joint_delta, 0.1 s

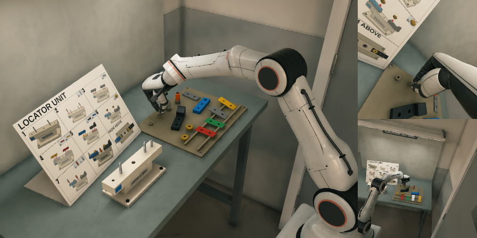R joints 9 37 80 -28 27 0, 826 -148 47, 4 -26 -97, 100 -6 5, 0, tips 21 52 176, 23 75 179, 9 62 97, -14 57 87, -30 57 78. Torso joints 455. Camera -33 748 882, 52 -62 -58, -76 -65 0

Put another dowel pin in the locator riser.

R500495497504509491501t501511496i502488496m500500496r500501496l500501497
